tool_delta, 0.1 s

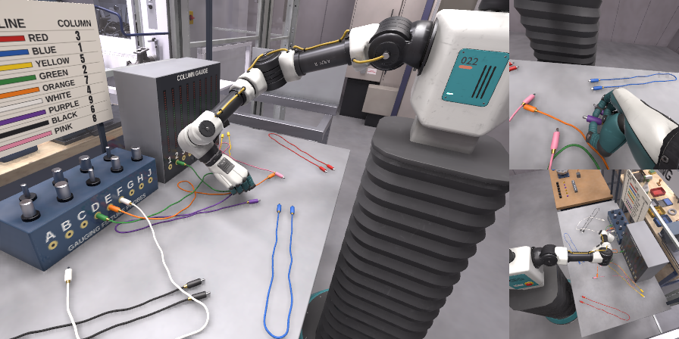R 4 482 752, 32 87 38, 77 0 -64, 1, tips 18 34 106, 19 57 108, 6 44 67, -10 40 60, -21 40 54. Base. Camera 515, 4 48 87, 100 -8 0

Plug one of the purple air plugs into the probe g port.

R506500489500500500499t500505497i501494496m500500497r500501498l500501499 B500500500
